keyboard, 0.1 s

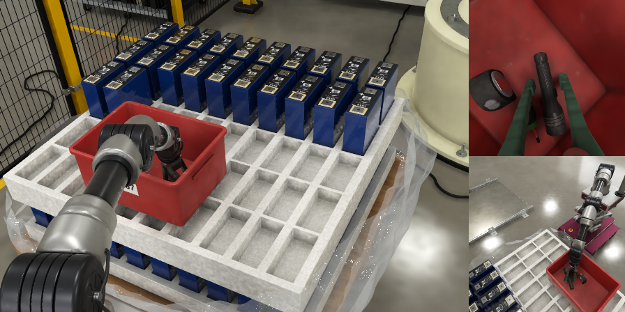R -257 1099 1274, -3 91 42, 84 -21 51, 52. Camera 1558, -4 63 78, 100 6 0

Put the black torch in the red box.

> r8
